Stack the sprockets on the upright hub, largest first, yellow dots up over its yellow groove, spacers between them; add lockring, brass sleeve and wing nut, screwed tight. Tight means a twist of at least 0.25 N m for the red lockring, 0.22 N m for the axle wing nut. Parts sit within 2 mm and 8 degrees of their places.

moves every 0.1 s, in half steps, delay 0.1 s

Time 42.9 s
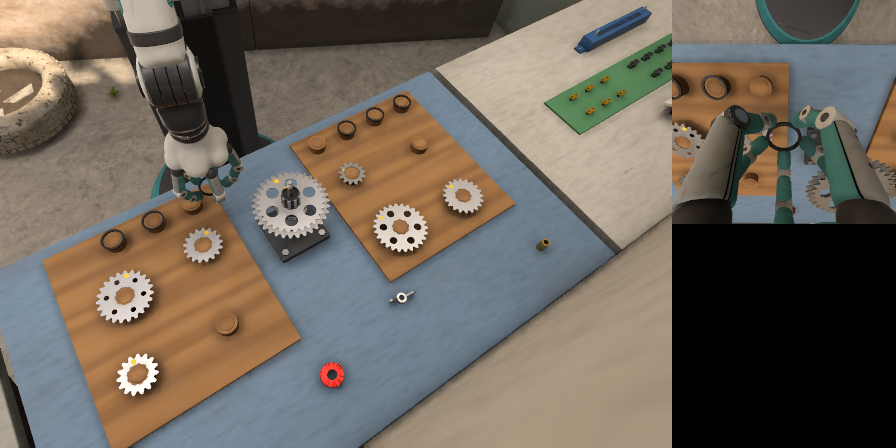C562 R449667359499600500593501464040t500472646i527491647m516522647r483523647l473491647e435515405

R583424483r503496498
R585430481t500502499m498498498
R588442480
R585470481i496501499l502501498
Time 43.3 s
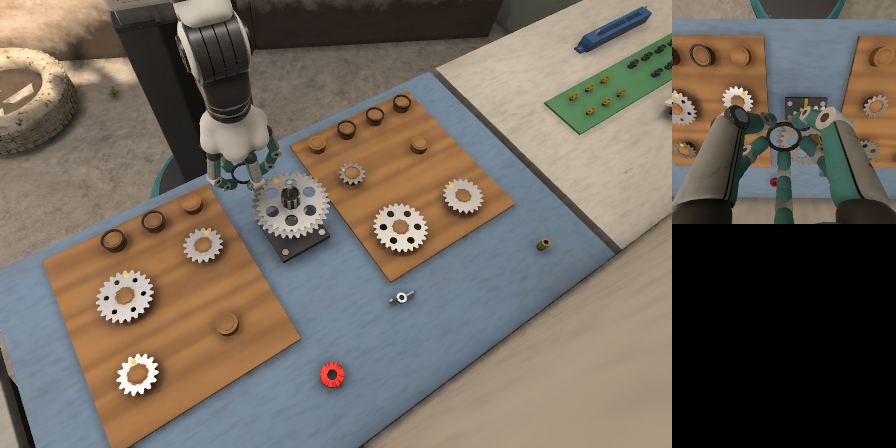C562 R468651355499600500593501464040t500472646i527492647m516522647r484523647l473492647e439511414

R576502484t500503500
R548536490
R523558495l503501499
R504556499
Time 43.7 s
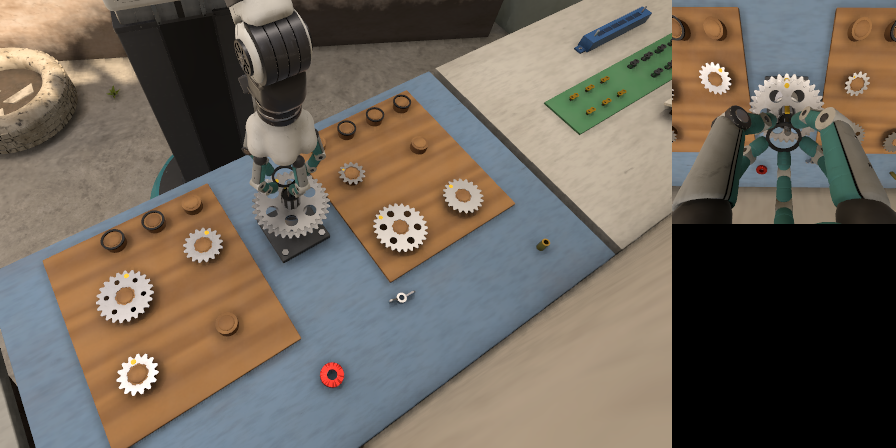C562 R483651351499600500593501464040t500472647i526492647m516522646r484523647l473491646e447515411

R497538501
R497516503m498498500
R497504503
Rr503495498l503502500
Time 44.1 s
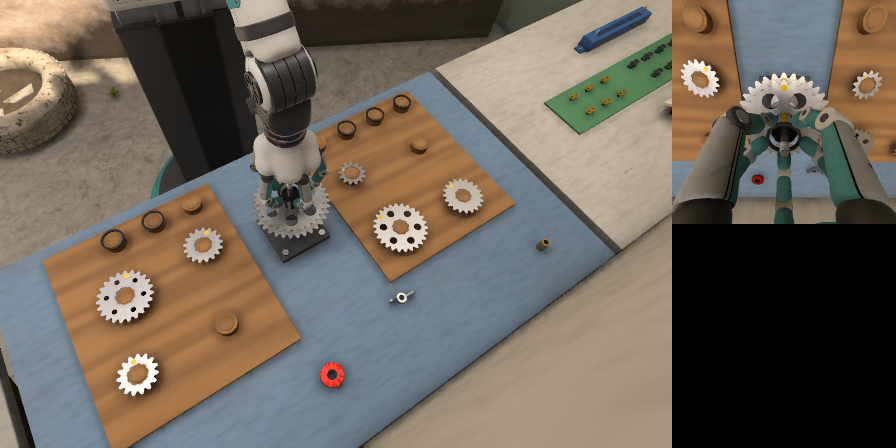C562 R484660351500600500593501464040t500472647i526492647m516523646r484523647l474491646e450519407

Rt500503498
hold
hold
hold
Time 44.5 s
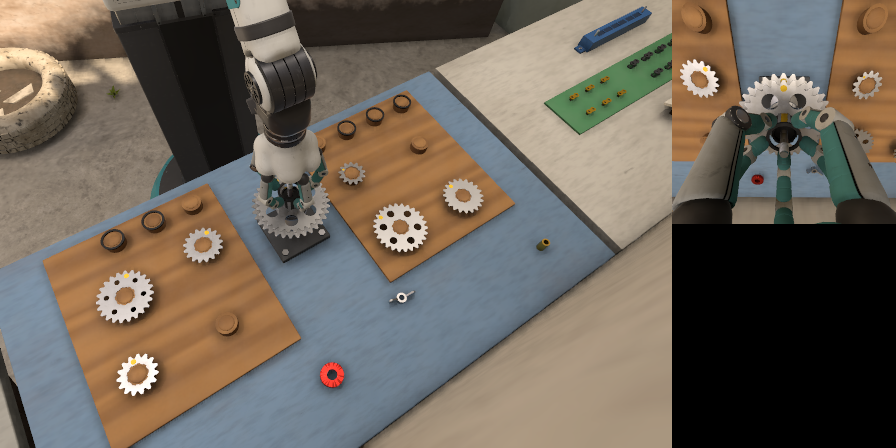C562 R484660351500600500593500464039t500472647i527492647m516523647r484523647l474492647e450519407

R497502501m498497499
R497506501
R497506501i496501499
R497504501m498497498l503502498
